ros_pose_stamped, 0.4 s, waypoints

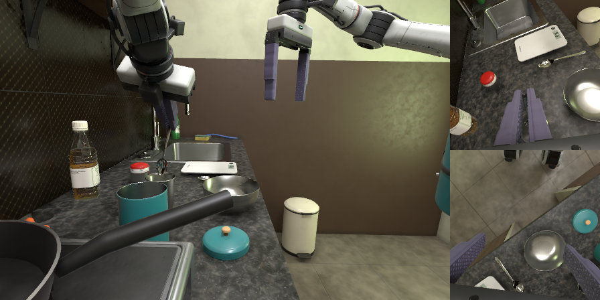R 440 8 298, 0 0 -100, 0 100 0, 128. L 609 237 229, 58 -50 -64, -75 -63 -20, 8. Camera 125 527 281, 70 -68 -20, -70 -72 2
right_pose: {position: {x: 0.4401, y: 0.0078, z: 0.2981}, orientation: {x: 0.000, y: 1.000, z: 0.000, w: 0.000}}
right_gripper: {position: 0.1280}
left_pose: {position: {x: 0.6094, y: 0.2370, z: 0.2292}, orientation: {x: 0.801, y: -0.422, z: 0.415, w: 0.094}}
left_gripper: {position: 0.0084}

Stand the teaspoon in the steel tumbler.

right_pose: {position: {x: 0.4402, y: 0.0077, z: 0.2980}, orientation: {x: 0.000, y: 1.000, z: 0.000, w: 0.000}}
left_pose: {position: {x: 0.6078, y: 0.2368, z: 0.1613}, orientation: {x: 0.801, y: -0.422, z: 0.414, w: 0.094}}
left_gripper: {position: 0.0002}
